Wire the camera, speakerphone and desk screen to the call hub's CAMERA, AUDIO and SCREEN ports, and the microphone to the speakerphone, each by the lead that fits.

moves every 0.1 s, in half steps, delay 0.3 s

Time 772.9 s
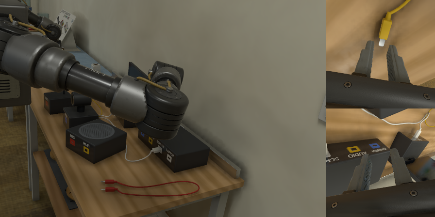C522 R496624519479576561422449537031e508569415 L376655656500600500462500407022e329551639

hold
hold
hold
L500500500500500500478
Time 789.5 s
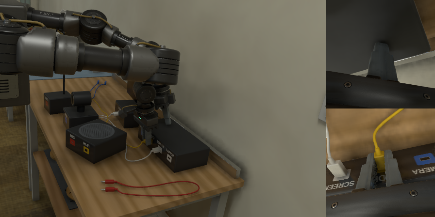C522 R504651526514599509448500586014e507559467 L524639550531595493524499597000e443554562

R502502498
hold
hold
R502502498498500500514
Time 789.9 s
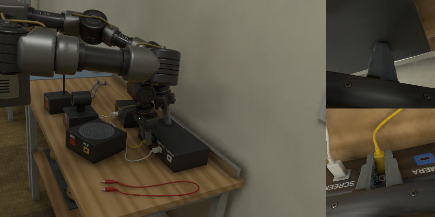C522 R504651526515598509449500586014e507559466 L524639550531595493524500597000e443554562

hold
hold
hold
R502498502 L498512500
R500488502 L500494500
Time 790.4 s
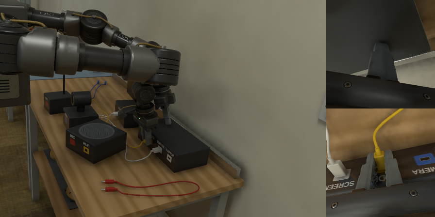C522 R504651526515598509448500586018e507559466 L524639550531595493524500597000e443554562

R496472499 L500466500
R493446495 L502418500
R487424491 L502382500
R489418494e504436493 L500380500e500452502
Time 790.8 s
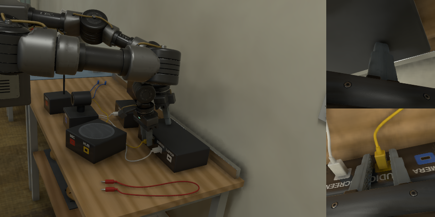C522 R504650526515598509449500586028e507558466 L524639550530595493524500597000e443553562

R495430495e501440494 L498400502e491428504
R500452498e501466494 L495436503
R500470500e501490496 L497458505
R500488500 L500482498
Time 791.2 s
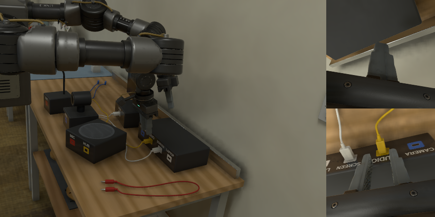C522 R502636525515598509448500586028e508548464 L524618550531595493524499597000e442541564

L500492500
hold
hold
R498500502
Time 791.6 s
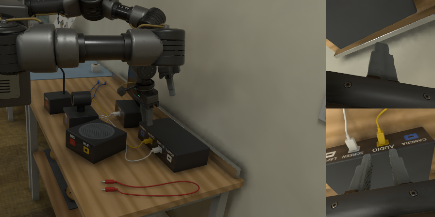C522 R502629524515598509449500586028e509544464 L524608550530595493524500597000e441532564

hold
hold
R498500502 L502502500
hold
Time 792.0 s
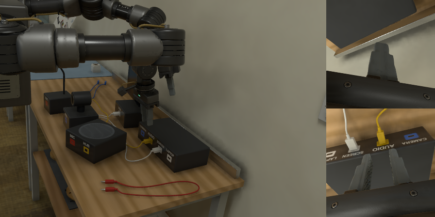C522 R502628525515598509449500586028e509544464 L524608550530595493524500597000e441531564

hold
hold
B500500498
B500500493
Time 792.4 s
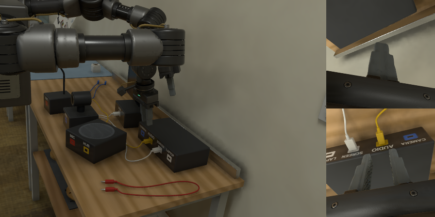C522 R502628525515598509449500586028e508544464 L524608550530595493524500597000e441532563

B500500486
B500500478
R501500496 L501500496 B500500470
B500500463
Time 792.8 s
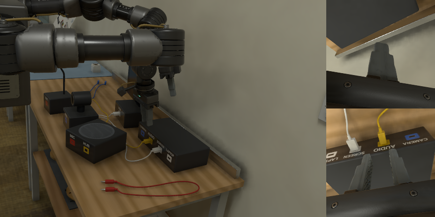C522 R502628523515598509450500586028e508544463 L525608548530595492525500597000e441532563

Re500508498 B500500456
B500500450
R500500498 L498498498 B500500444
B500500439
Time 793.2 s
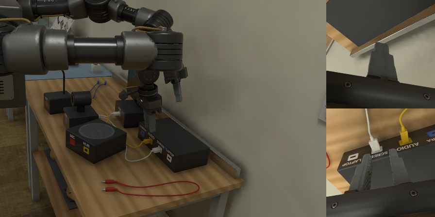C522 R506629510516598507458500591028e506544451 L531608533529595489534500594000e448532556

L498500498 B500500433
R498500498 B500500429
B500500425
B500500421
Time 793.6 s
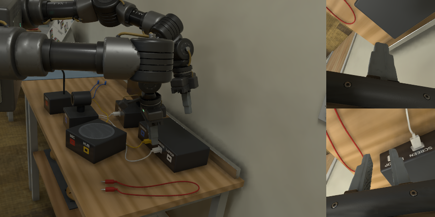C522 R509629486517598504474500597028e499545429 L537608504527595485550500587000e459532542

L498500498 B500500418
B500500417
B500500415
R498498500500502500500 B500500415
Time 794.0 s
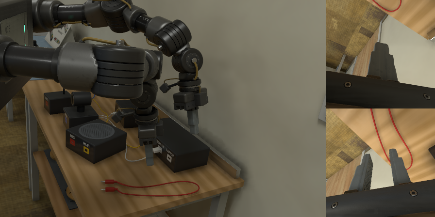C522 R506629454517598500497500600028e484545401 L538608465522595479568500573000e470532521

B500500415
B500500415
R500500500 B500500416
B500500419
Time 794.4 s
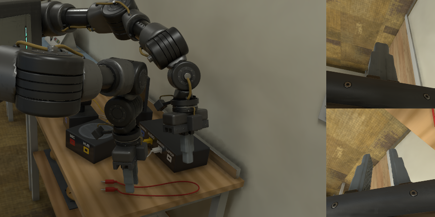C522 R494629421517598496523500597028e461545375 L528608423516595474584500554000e476532494

B500500422
B500500427
L502498502 B500500431
B500500435
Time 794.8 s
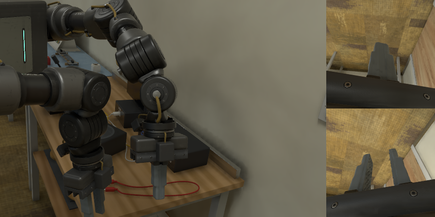C522 R475629391515598492546500589028e431545355 L509608386510595471595500531000e476532467

R502500502 B500500440
B500500445
B500500452
R500498502 L502500502 B500500459
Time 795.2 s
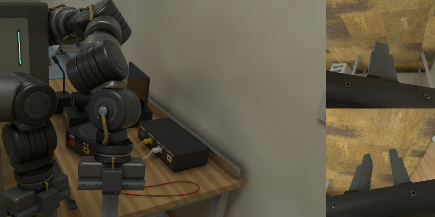C522 R455629372513598489563500578028e403545345 L486608360504595470599500511000e470532445

R502498502500498500500 B500500465
B500500473
L502500502 B500500480
R502500502 B500500488
